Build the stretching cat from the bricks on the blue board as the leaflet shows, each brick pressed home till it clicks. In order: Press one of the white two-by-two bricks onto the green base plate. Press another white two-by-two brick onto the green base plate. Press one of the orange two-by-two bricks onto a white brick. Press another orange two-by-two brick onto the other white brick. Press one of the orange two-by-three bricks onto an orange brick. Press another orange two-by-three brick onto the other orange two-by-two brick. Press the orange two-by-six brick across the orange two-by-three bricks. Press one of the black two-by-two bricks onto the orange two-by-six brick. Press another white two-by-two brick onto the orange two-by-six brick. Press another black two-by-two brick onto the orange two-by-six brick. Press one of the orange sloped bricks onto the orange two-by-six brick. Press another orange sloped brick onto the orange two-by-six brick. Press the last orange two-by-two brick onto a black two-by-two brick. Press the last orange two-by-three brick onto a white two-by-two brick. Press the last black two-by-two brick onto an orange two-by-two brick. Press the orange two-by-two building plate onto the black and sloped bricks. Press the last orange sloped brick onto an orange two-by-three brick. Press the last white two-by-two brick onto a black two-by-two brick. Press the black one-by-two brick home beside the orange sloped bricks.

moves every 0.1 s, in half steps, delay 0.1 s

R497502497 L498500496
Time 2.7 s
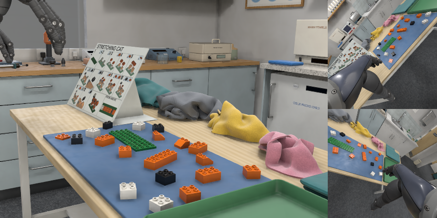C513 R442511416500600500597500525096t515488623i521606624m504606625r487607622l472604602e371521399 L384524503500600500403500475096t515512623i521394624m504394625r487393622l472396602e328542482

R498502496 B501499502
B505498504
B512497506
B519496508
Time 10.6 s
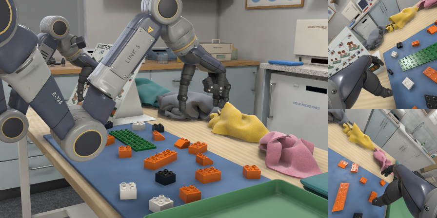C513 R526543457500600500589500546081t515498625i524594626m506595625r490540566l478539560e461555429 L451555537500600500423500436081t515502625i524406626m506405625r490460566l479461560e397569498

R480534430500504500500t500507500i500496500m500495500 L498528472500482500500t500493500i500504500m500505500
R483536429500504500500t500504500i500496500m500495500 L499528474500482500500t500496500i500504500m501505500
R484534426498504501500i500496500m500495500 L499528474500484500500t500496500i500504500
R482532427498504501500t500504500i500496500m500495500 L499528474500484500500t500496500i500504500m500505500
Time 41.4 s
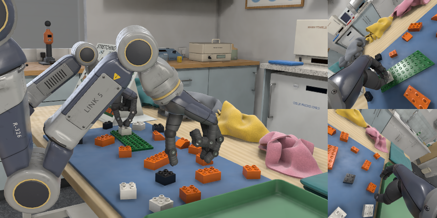C513 R518561419500600500593500538052t515513624i524580625m506580625r490540566l479539560e447569407 L476572524500600500410500457001t515465624i524449625m506450625r490460566l479461560e396570494

L496514500t499495500
L496516500t500492498i499503499m500502499l500500499
L497518499t502480492i498508496m499508495r500500497l500500498
R500500500 Lt504470485i496513493m498512492l501500497
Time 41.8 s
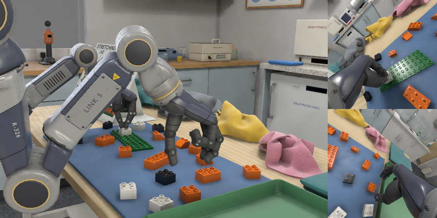C513 R517561419500600500593500538052t515513624i524580625m506580625r490540566l479539560e447569407 L476574524501600500410501457000t515461625i523451625m506451625r490460566l479461560e395570493

L500514500t503473485i496513493m499512492r500500497
L498516496t503483490i495509496m499509495r500500497l501499497
L495514498t502492496i497507498m499505499r500500497
Li499506497m500501500r500500497l500500498
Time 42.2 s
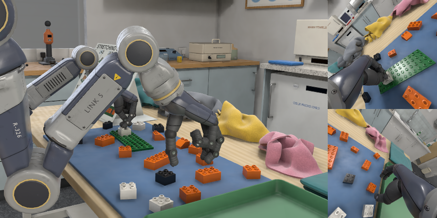C513 R518562419500600500593500538052t515513624i524580625m506580625r490540566l479540560e447570407 L477575524501600500410501457000t516440615i521459621m505461618r490460563l479461557e394571493

Lt504491495r500500497l500500498
Ll500500498
Li500507497m500502500r500499498l500499498
L497498499500500500500l500499498
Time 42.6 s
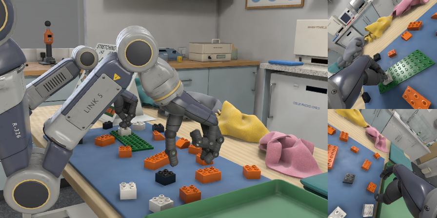C513 R518562419500600500593500538052t515513624i524580625m506580625r490540566l479540560e447570407 L477575524501600500410501457000t513441616i519460621m505463617r490460559l479460554e394571493

L496492500r500499499
L496486500501500502500t504492495
L496472500t503503500i501499500m500493502r500500501l500500501
L497462499t501522506i503483503m501482505r500500504l500501503
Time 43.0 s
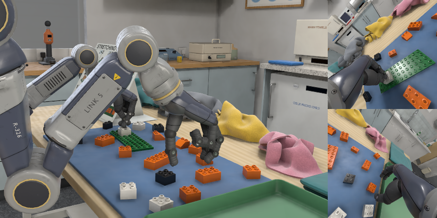C513 R518561419500600500593500538052t515513624i524580625m506580625r490540566l479540560e447570407 L476573524500600500410500457000t514441616i521458622m505463619r490459557l479459552e395570494

L498466501t501528508i503474503m501470508r500501508l500502507
L496476502t501529509i503479503m501474507
Lt500530510i502481505
L498496501i503481506r499500502l500500502
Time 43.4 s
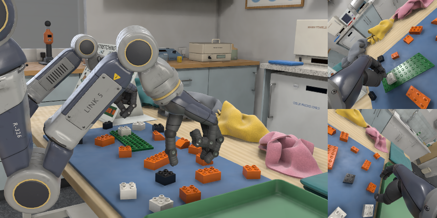C513 R518561419500600500593500538052t515513624i524580625m506580625r490540566l479540560e447570407 L476567524500600500410500457000t515442614i521456619m505458616r491460563l479461557e399569496

Lt500531509m501480509
hold
Lt499531509i502481507
Lt499531510
Li503480508m501482509
Lt499537511i504471510m500487505
Lt498543512i500459511m500499490
Lt499558511i497446509m500504472
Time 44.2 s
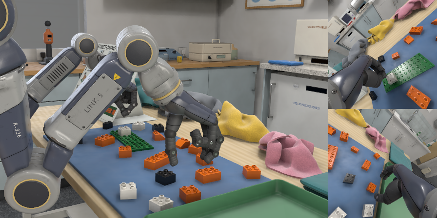C513 R518561419500600500593500538052t515513624i524580625m506580625r490540566l479540560e447570407 L476566525500600500410500457000t516444615i521456617m505454614r490460566l478461560e400569497

Lt498561509i498444508m501505468
Lt500562509i496447507m501503467
Lt497567507i497446506m501501471
Lt500566507i499443505m501503471
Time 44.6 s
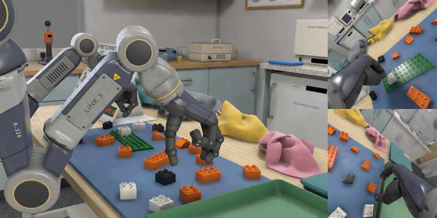C513 R518561419500600500593500538052t515513624i524580625m506580625r490540566l479540560e447570407 L476566525500600500410500457000t513443617i520454621m505454607r490460566l478461560e400569497

Lt500567507i498446505m501502469
Lt498566507i499443504m501502468
Li498446504m501502469
Lt499566507i497444503m501501471
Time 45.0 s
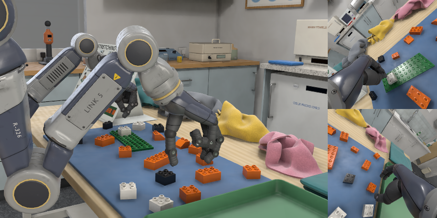C513 R518561419500600500593500538052t515513624i524580625m506580625r490540566l479540560e447570407 L476566525500600500410500457000t513442618i520454622m505454607r490460566l478461560e400569497

Lt498567506i499445503m501503470
Li497447503m501502468
Li496443502m501501471
Lt498566506i496442501m501503471
Lt500567506i497446503
Lt497566506i498446503m501502468
Lt497567506i497446503m501501471
Lt497566506i498446503m501503471
Lt498566506i499443502
Lm501501469
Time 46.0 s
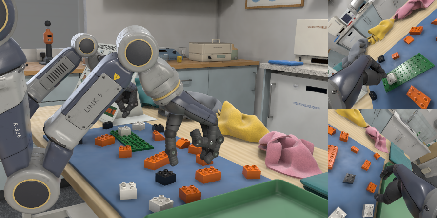C513 R518561419500600500593500538052t515513624i524580625m506580625r490540566l479540560e447570407 L476566525500600500410500457000t513443617i520455623m505455607r490460566l478461560e400569497

Li497447505
Lt497566507i498446505m501500472
Lt498565507i497441503
Lt499562508i498447505m501502469
Lt499562508i497446504m501502470
Li498448505m501501471
Li497443503m501501473
Li497441502m501502471
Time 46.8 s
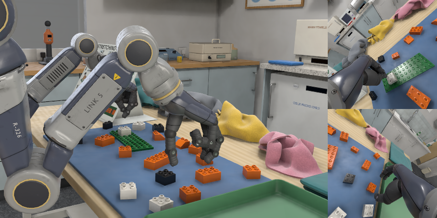C513 R518561419500600500593500538052t515513624i524580625m506580625r490540566l479540560e447570407 L476566525500600500410500457000t513443617i520455623m505455606r490460566l478461560e400569497

Lm501503472
Li499444503m501501469
Li499443503
Li497445503m501500472
hold
Lm501502469
Li496442503m501502470
Li498447504m501501471
Lm501501473
Li497447504m501502471
Li498446505m501503472
Li499443504m501502470
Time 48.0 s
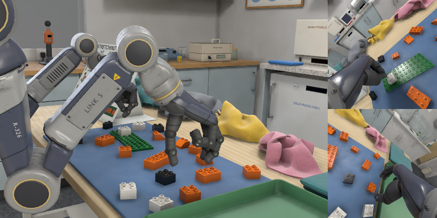C513 R518561419500600500593500538052t515513624i524580625m506580625r490540566l479540560e447570407 L476566525500600500410500457000t513442617i520455622m505454606r490460566l478461560e400569497

Li498446504m501502469
Li496443503m501501472
Lm501503472
Lm501501470
Li499443503m501502469
Li496443503m501501472
Lm501503472
Li497448505m501501470
Li499442504m501502469
Li498445504m501501472
Li497446504m501503472
Li499443504m501501470
Li496442503m501502469
Lm501501472
Li497446504m501503472
Li496441502
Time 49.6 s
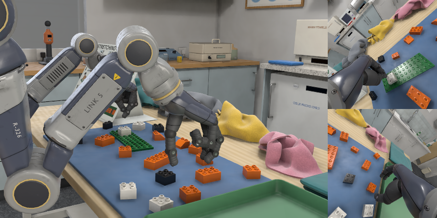C513 R518561419500600500593500538052t515513624i524580625m506580625r490540566l479540560e447570407 L476566525500600500410500457000t513443617i520455623m505455606r490460566l478461560e400569497

Li499442502m501501470
Li497445503m501500472
Li497446504m501502469
Li496442503m501502470
Li498446504m501501472
Li497442502m501503472
Li498446504
Li497442502m501501470
Li498445503m501500472
Li496441502m501502469
Li497444502m501501472
Li499441502m501501473
Li498445503m501503472
Li497442502m501501470
Li496440501m501500472
Lm501502472
Li497444502
Li498445503m501503471
Lm501502469
Lt496555509i500444503m501501475
Lt513542512i500438501m501501479r500500502
Lt541526506i502422492m499485506r500499521l501502507
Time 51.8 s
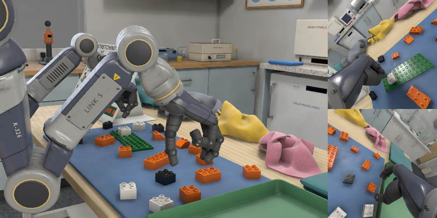C513 R518561419500600500593500538052t515513624i524580625m506580625r490540566l479540560e447570407 L476566525500600500410500457000t513443617i520455623m505455606r490460566l478461560e400569497

Lt558500490i505409481m497439520r497468550l495486535
Lt556475471i505416471m498402504r493415540l485447542
Lt508441453i504469476m501419490r493400504l480421516
Lt490458468
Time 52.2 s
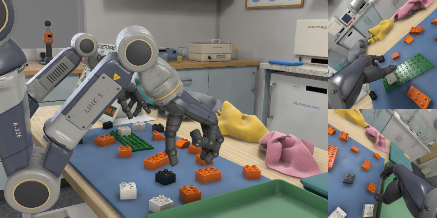C513 R518561419500600500593500538052t515513624i524580625m506580625r490540566l479540560e447570407 L476566525500600500410500457045t570441607i524369610m502391626r486424619l473445598e400569497

Lt490481484m502489491l495472486
Lt494493495m500493492r500494494l500491492
Lt495496498m500495494l500494495
Lt510509506i498503503m499509508r500502502
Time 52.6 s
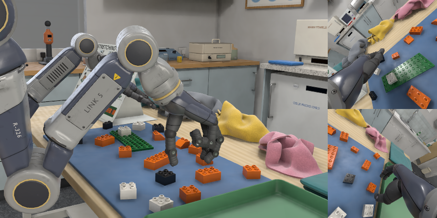C513 R518561419500600500593500538052t515513624i524580625m506580625r490540566l479540560e447570407 L476566525500600500410500457029t561399575i526360602m504350605r482356599l460382590e400569497

Lt520538525i493515513m499552523r501527518l501511509
Lt507568542i491525518m500594502r505578515l508549518
Lt467587543i492527515m503589461r507596476l517577492
Lt444575526i496518509m503549453r506566449l515563464
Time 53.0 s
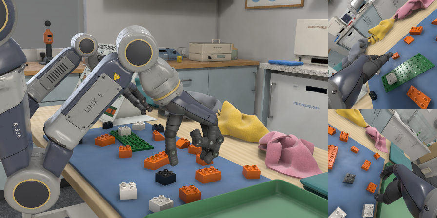C513 R518561419500600500593500538052t515513624i524580625m506580625r490540566l479540560e447570407 L476566525500600500410500457027t575420590i521371612m503385624r483375613l461387595e400569497

Lt454543508l517526461
Lt478523497m500502493r501502483l505503478
Lt489510497m500500495r500500495l501500493
L500498500t493501499i499504501l501500497
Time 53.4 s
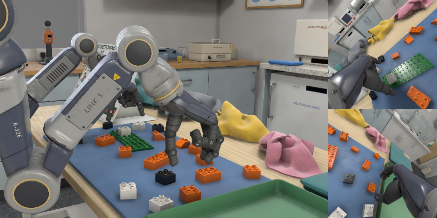C513 R518561419500600500593500538052t515513624i524580625m506580625r490540566l479540560e447570407 L476566525500600500410500457064t523504626i515394624m506456578r490459569l478461565e400569497

L502498504500494500500
L505500511500488500500t498492501i500509501
L507504516500482500500t500492502i501508502l500500499
L509506525500478500500t500498500i500502500
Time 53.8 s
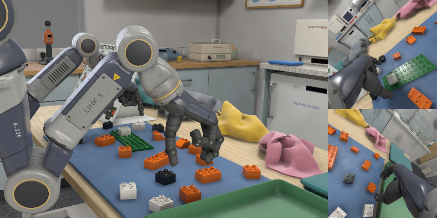C513 R518561419500600500593500538052t515513624i524580625m506580625r490540566l479540560e447570407 L476566525500600500411500454065t515508624i515399625m506456574r490460566l479461560e400568497

L512506527500474500500t500497500i500504500
L515506528501470497500t500492499i500509499
L515508528502470499500t500490500i500511500
L512510527500470500500t500490500i500511500
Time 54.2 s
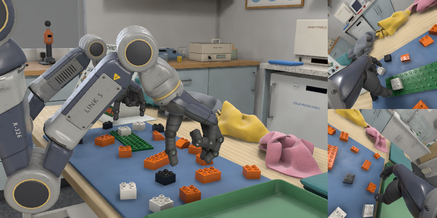C513 R518561419500600500593500538052t515513624i524580625m506580625r490540566l479540560e447570407 L480568532500600500423500436052t515499625i515409626m506456574r490460566l479461560e403567498

L510508528500470500500t500490500i500505500
L510508528502472499500t500490500i500504500
L512508527502472499500t500492500i500505500
L511508526500474500500t500498500
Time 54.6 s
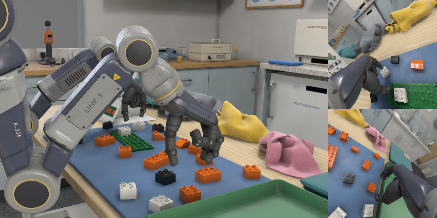C513 R518561419500600500593500538052t515513624i524580625m506580625r490540566l479540560e447570407 L482570538500600500437500422036t515488625i515418625m506456574r490460566l479461560e407566499

L510506522500478500500t500498500i500504500
L508506518500482500500t500495499i500506499r500500499
L506504513500486500500t500500499i500501500r500501500
L503500507502490499500t500501500
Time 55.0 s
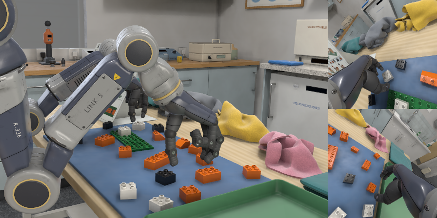C513 R518561419500600500593500538052t515513624i524580625m506580625r490540566l479540560e447570407 L485572544500600500454500411026t515481624i515425625m506456574r490460566l479461559e410564500

Lt500502500i500499500
Lr500499500
hold
L498500501
hold
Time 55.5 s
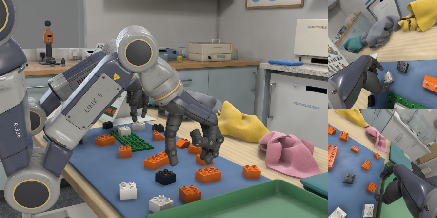C513 R518561419500600500593500538052t515513624i524580625m506580625r490540566l479540560e447570407 L486572545500600501458501409027t515482624i515425625m506456574r490460566l479461559e411563501

hold
L497502499
L497508499
L498514501
L498518501
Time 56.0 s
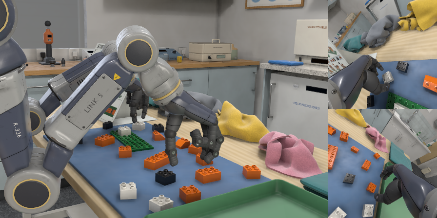C513 R518561419500600500593500538052t515513624i524580625m506580625r490540566l479540560e447570407 L486573545500600501458501409027t515482624i515425625m506456574r490459566l479461559e411564500

L498518501
L498516501
L498512501
L496510500497500499500
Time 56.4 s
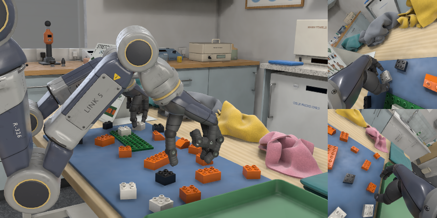C513 R518561419500600500593500538052t515513624i524580625m506580625r490540566l479540560e447570407 L486577545500600501458501409027t515482624i515425625m506456574r490459566l479461559e409565499

hold
hold
hold
Lt500492500i500507500
Lt500489500i500511500
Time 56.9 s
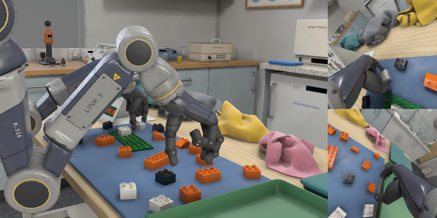C513 R518561419500600500593500538052t515513624i524580625m506580625r490540566l479540560e447570407 L485579545500600499458500409027t515482624i515425625m506456574r490459566l479461559e409565499

Lt500489500i500511500
Lt500490500i500511500
Lt500499500i500503500
Lt500493498i500508498m500501499r500500499l501500499
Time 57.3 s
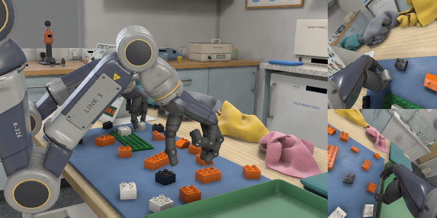C513 R518561419500600500593500538052t515513624i524580625m506580625r490540566l479539560e447570407 L485579545501600500458500409013t515473624i516434626m506456574r490459566l478461559e409565499

Lt501486497i502514496m500500497r500500497l501500497
Lt501485497i502514496
L501502497500500500500m500500497r500500497l501499497
Li501513496m500500497r500500497
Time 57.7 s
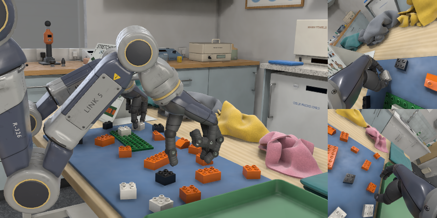C513 R518561419500600500593500538052t515513624i524580625m506580625r490540566l479539560e447570407 L485579546501600500458500409011t515472625i516437626m506455572r490459564l479461557e409565499

Lt501485496m500500497r500500497l500500498
Lm500500497r500500497l500500498
Lm500500497r500500497l500499498
L497492499m500500497l501499498
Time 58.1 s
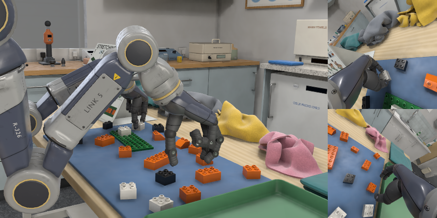C513 R518561419500600500593500538052t515513624i524580625m506580625r490540566l479539560e447570407 L486579546500600500458500409011t515472625i515437626m507455569r490460560l478460554e409565499

L497476497m499500497r499499498l500499498
L498460490m500500497
L496454477500502500500m500500497r500499498l500499499
L497460464500512500500r500499499l500499499
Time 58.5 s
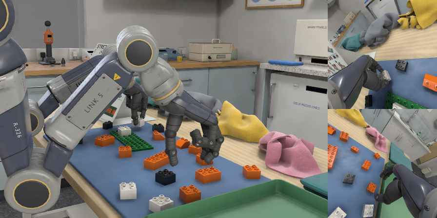C513 R518562419500600500593500538052t515513624i524580625m506580625r490540566l479540560e447570407 L486575545500600500458500409011t515472625i515437626m506455566r490459558l478459552e410564500

L497476453500524500500
L497490444500530500500
L500496436500532500500
L501498429500534500500
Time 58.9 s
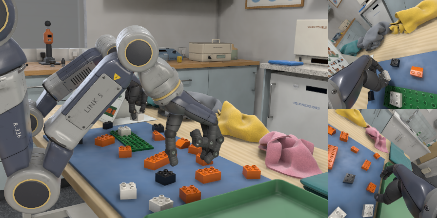C513 R518561419500600500593500538052t515513624i524580625m506580625r490540566l479540560e447570407 L485568535501600500445500417011t515472625i515437626m507455563r490458556l478458551e410565498

L502498427500534500500
L503500424500532500500
L502500427500532500500
L501502434498532501500
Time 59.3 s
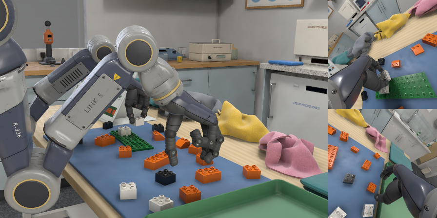C513 R518561419500600500593500538052t515513624i524580625m506580625r490540566l479540560e447570407 L486568521501600500427500431011t515472625i515437626m507455563r490458556l478458551e406567495

L501502445497530499500
L501508453499526498500
L499518463500516500500
L497524475
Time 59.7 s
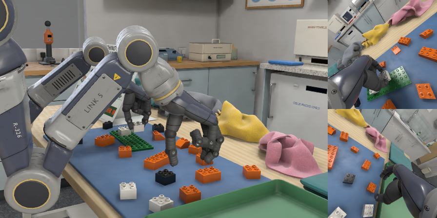C513 R518561419500600500593500538052t515513624i524580625m506580625r490540566l479540560e447570407 L487569506501600500412501452011t515472625i515437626m507455563r490458556l478458551e404568493

L498528490
L497522499
hold
L497500499499502498500
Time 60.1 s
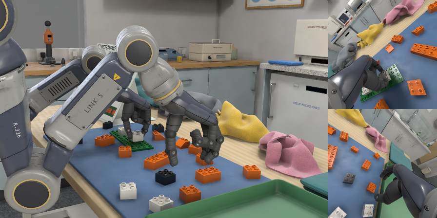C513 R518561419500600500593500538052t515513624i524580625m506580625r490540566l479540560e447570407 L487575502500600500411500454011t515472625i515437626m507455563r490458556l478458551e400570491

hold
L498498501500500500500
hold
hold
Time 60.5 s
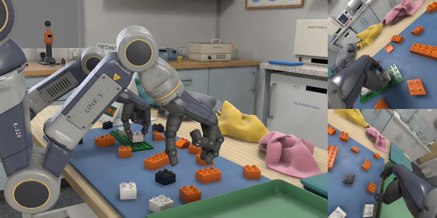C513 R518561419500600500593500538052t515513624i524580625m506580625r490540566l479540560e447570407 L487575502501600499411500455011t515472625i515437626m507455563r490458556l478458551e399570491

hold
L500500496502502499500
L502502495504504498500
L500502496
hold
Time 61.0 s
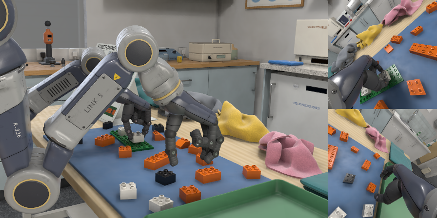C513 R518561419500600500593500538052t515513624i524580625m506580625r490540566l479540560e447570407 L487575502501600501410501456011t515472625i515437626m507455563r490458556l478458551e399570491

L498502496
L499504498
L497504499
L498504501
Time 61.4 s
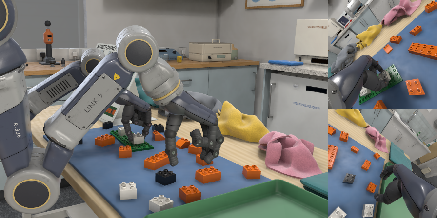C513 R518561419500600500593500538052t515513624i524580625m506580625r490540566l479540560e447570407 L487576502501600501410502456011t515472625i515437626m507455563r490458556l478458551e399570490

L499508498
L499508498i502514496r500499499
hold
hold
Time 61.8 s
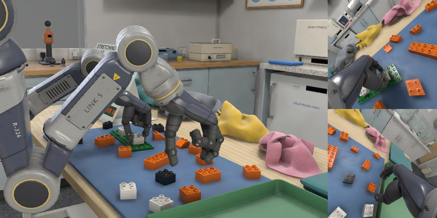C513 R518561419500600500593500538052t515513624i524580625m506580625r490540566l479539560e447570407 L487577502501600501410502456011t515472625i515437626m507455563r490458556l477458551e398570490

hold
L499506498t501481494i503519493
L499510498t502478493i504522492
L497512499
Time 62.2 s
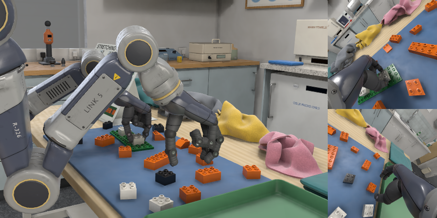C513 R518561419500600500593500538052t515513624i524580625m506580625r490540566l479539560e447570407 L487577502501600501410502456010t515471625i515437626m507455563r490457556l477458551e398570490

L499512498
L499514498
L499514498
hold
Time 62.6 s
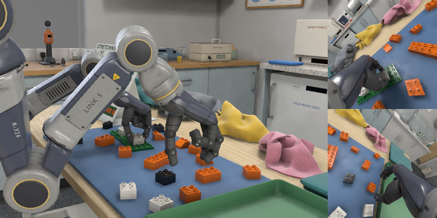C513 R517561419500600500593500538052t515513624i524580625m506580625r490540566l479539560e447569407 L487578502502600501410502456010t515470624i517437626m507455563r490457556l477458551e398570490

L497516499
hold
L499516498
hold
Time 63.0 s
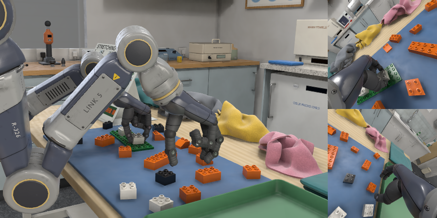C513 R518561419500600500593500538052t515513624i524580625m506580625r490540566l479539560e447570407 L487578502502600501410502456010t513471624i517437626m507455563r490457556l477458551e397570490

L498516496
hold
L497516497
Lt504477493
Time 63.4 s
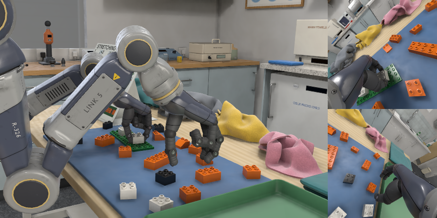C513 R518561419500600500593500538052t515513624i524580625m506580625r490540566l479539560e447569407 L488578502503600501410503456010t513472625i517438625m507455563r490457556l477458551e397570490

hold
hold
L498500501499500503500t504480494i501518494
Lt504481495i501516495
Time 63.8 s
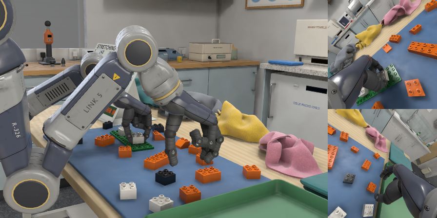C513 R518561419500600500593499538052t515513624i524580625m506580625r490540566l479539560e447570407 L488578502503600501410503457010t512472624i517438625m507455563r490457556l477458551e397570490

L497496499t504483495i501516495
L497492497t503485496i501512496
L498492496
hold
